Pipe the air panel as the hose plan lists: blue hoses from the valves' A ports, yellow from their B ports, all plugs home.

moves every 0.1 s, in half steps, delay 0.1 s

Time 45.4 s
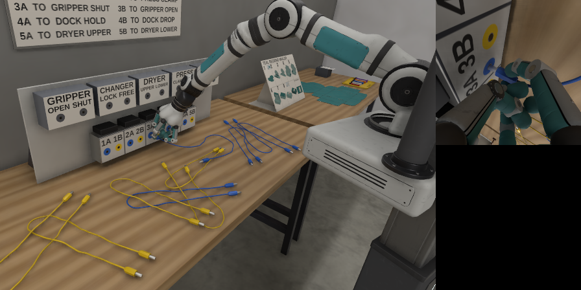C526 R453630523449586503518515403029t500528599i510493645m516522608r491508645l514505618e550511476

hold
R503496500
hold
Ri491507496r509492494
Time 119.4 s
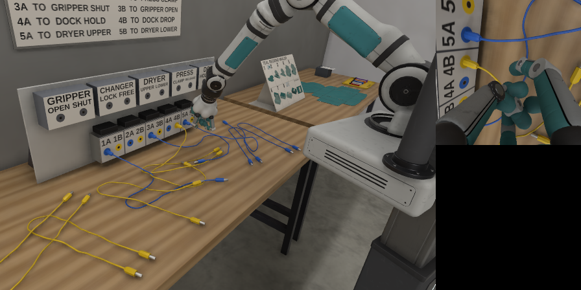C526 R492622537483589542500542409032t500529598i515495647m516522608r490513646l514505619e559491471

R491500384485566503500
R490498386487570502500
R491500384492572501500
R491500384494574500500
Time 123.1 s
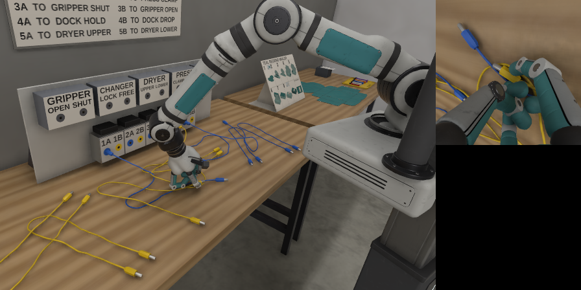C526 R495641467540587530409541505032t500529598i515495647m516522608r492513646l514505619e536509439

hold
R503500500500498500500r499500501
hold
R503498500
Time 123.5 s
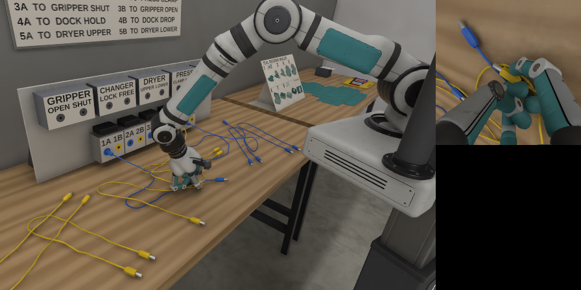C526 R495642467540587531409541503032t500529599i515495647m516522608r491513647l514505618e536510439

Ri494502500r503495500
Ri484506492r510485491
Ri483506491r511484489
Ri481507487r512484487
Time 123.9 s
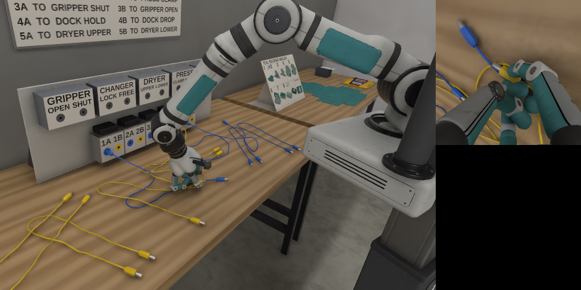C526 R495642467540587531409541503028t500529598i509495645m516522608r492506645l514505619e536509439

Ri482509486r515486486
Ri483510487r516488486
hold
hold
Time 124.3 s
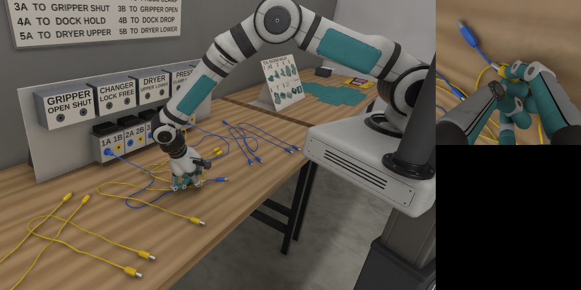C526 R495642467540587531409541503028t500529599i508494645m516522608r492506645l514505619e536509439

hold
hold
Ri485508489r512489489
Ri483508487r513487487
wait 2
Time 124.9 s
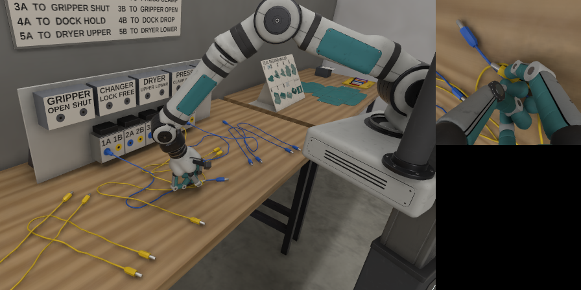C526 R495642467540587531409541503028t500529598i508493645m516522608r491505645l514505619e536509439

Ri485510488r515489488
hold
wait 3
R503496500
R503494500
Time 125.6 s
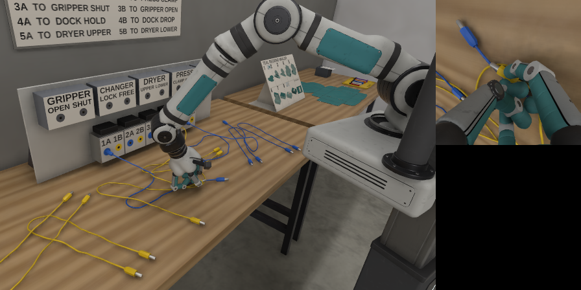C526 R495642467540587531409541503028t500529599i508493645m516522608r491505645l514505619e536509439

R503492500
R503490500
R503478500
R502462501
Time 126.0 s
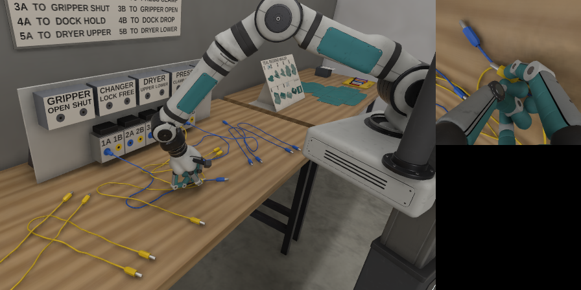C526 R496639467540586531409541503028t500529599i508493645m516522608r491505645l514505619e537507439

R500444506497490503500
R498436511493478505500
R494442519490470505500
R493460523489470504500
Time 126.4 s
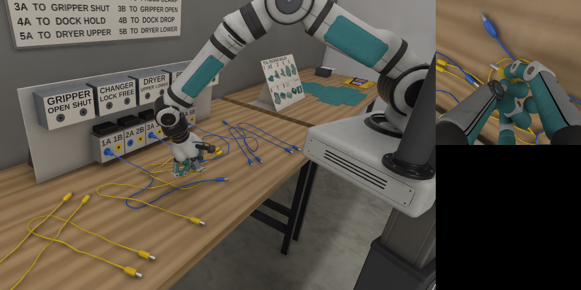C526 R494627470533589532408538488028t500528599i508493645m516522608r491505645l514505618e542496439

R496480517493480502500
hold
R501498498
hold
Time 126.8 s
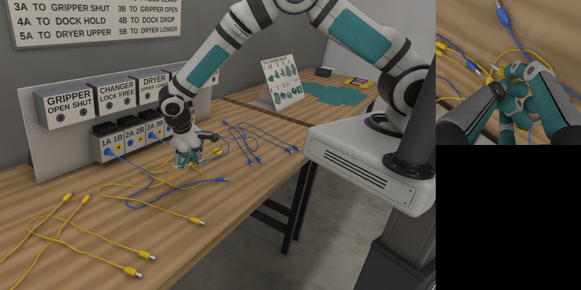C526 R493625472529590532409537479028t500529598i508493645m516522608r491505645l514505619e544494440

hold
hold
R494492526495476503500
R480486554490450505500
R474488573489436507500
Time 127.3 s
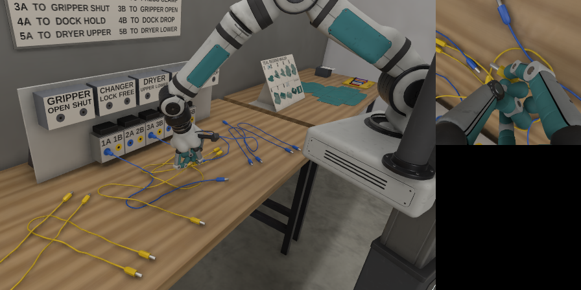C526 R491624476524591533412535467028t500528599i508494645m516522608r491505645l514505618e546492443

R471494580490428505500
R469496582495424503500
R468498581499422504500
R468498581505422504500
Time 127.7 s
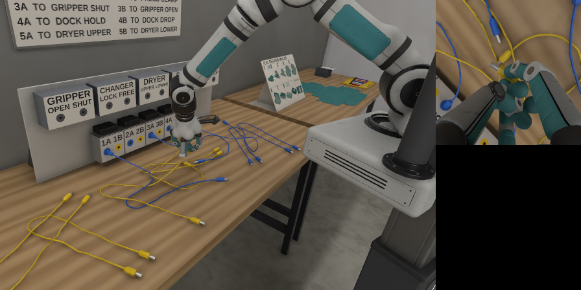C526 R484624493503594534443529424028t500529598i508494645m516522608r491505645l514505619e549490452

R469498582510424503500
R466498586513424503500
R460500592517426504500
R453510592522434505500
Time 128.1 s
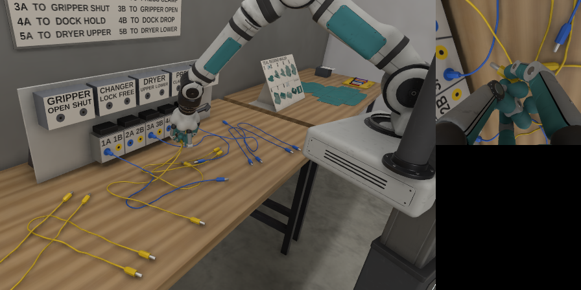C526 R474624515478591536500537407028t500529599i508494645m516522608r491505645l514505618e551493461

R450522583522444505500
R454526560513466503500
R463522537
R480512517502498501500
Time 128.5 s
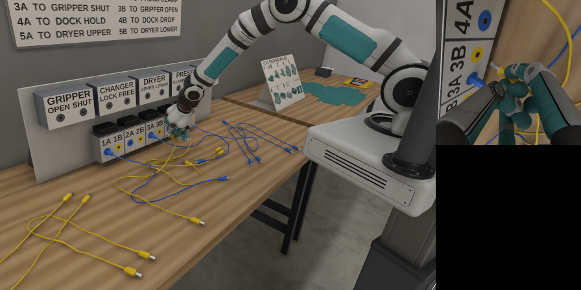C526 R464629528466587537523546414028t500529598i508494645m516522608r491505645l514505619e548504469

R496502505
hold
hold
hold
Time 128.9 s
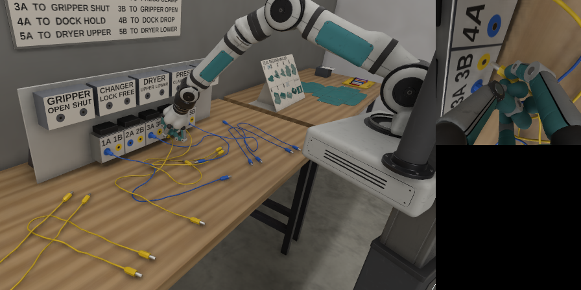C526 R462630530466586537524546414028t500529599i508494645m516522608r491505645l514505618e548505469

hold
hold
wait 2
R500496503498496499500
R496494505497490497500
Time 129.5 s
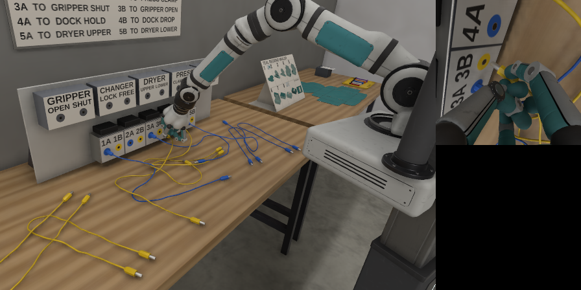C526 R462630530466587536525546415028t500529598i508494645m516522608r491505645l514505619e548506469

R496494505497490497500
R497494503497492497500
R497496503497492497500
R497496503498492499500
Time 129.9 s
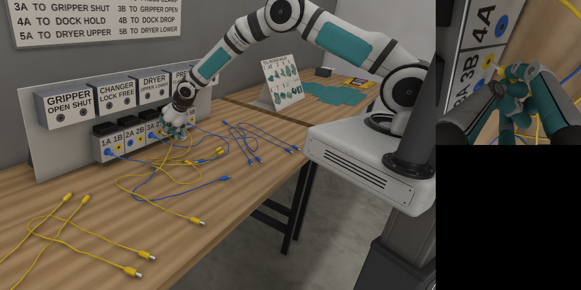C526 R460629531465588532532543415028t500529599i508494645m516522608r491505645l514505618e548507471

R498496506
R495496509500498500500
hold
hold
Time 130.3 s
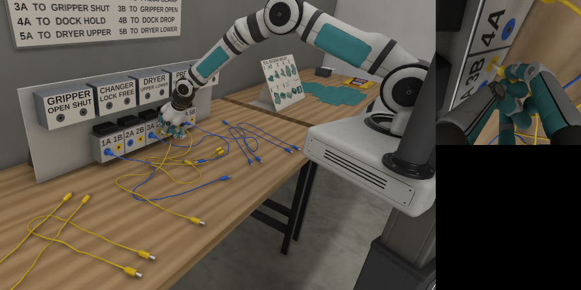C526 R459629532465589531534543416028t500529598i508495645m516522608r491505645l514505619e548508471

R501496498
hold
hold
hold
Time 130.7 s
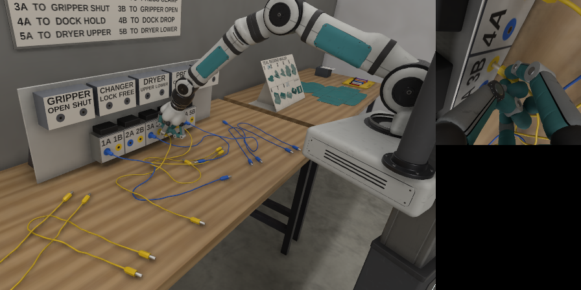C526 R459629532465589531534543416028t500529599i508495645m516522608r491505645l514505618e548508471

Ri484508487r514488487
Ri483508487
hold
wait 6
R502498501500508500500
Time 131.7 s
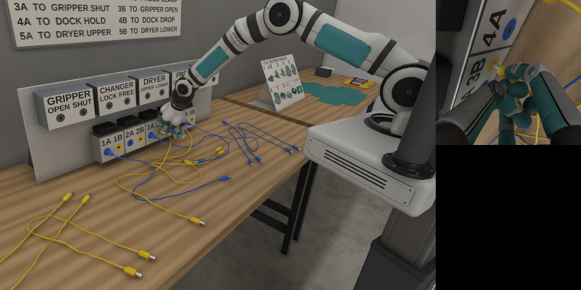C526 R459629532465589531534543416029t500529599i508495645m516522608r490505645l514505618e548508471

R499496502500514500500
R491494508500516500500
R484494513500516500500
R485494511502510501500
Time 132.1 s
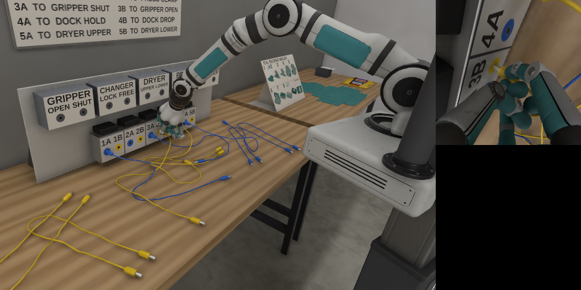C526 R457629533469589534524542413029t500529598i508496645m516522608r492507645l514505619e547511471

hold
R496496505
hold
R503500500
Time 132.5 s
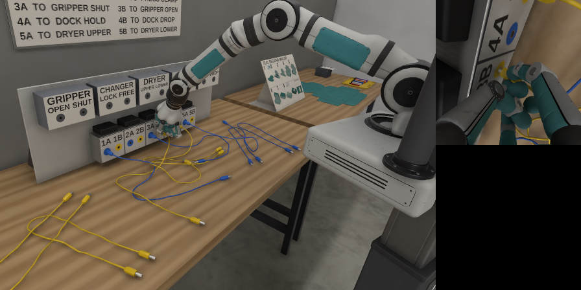C526 R457629533470589535523542412029t500529599i509497645m516522608r493509645l514505618e546512470

R507500498
R507500498
hold
hold
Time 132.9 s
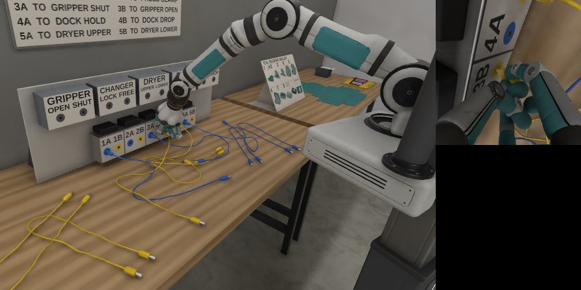C526 R457629533469589535523543413029t500529598i507495644m516522608r491506645l514505619e547511470

Ri500501497r501500497
Ri510497500r494508500
hold
Ri509497500r494508500
Ri508498501r497506501
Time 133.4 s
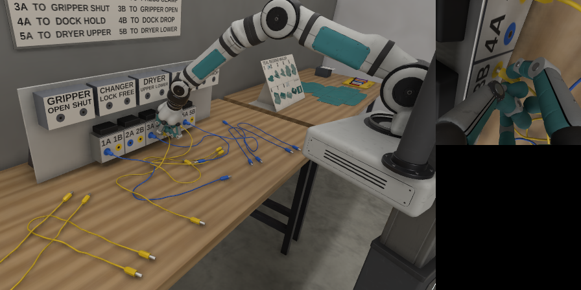C526 R457629533469588535523543413034t500529599i515493644m516522608r486513644l514505619e547511470

Ri504500502r501503502
Ri502501503
Ri500502502r503500502
hold
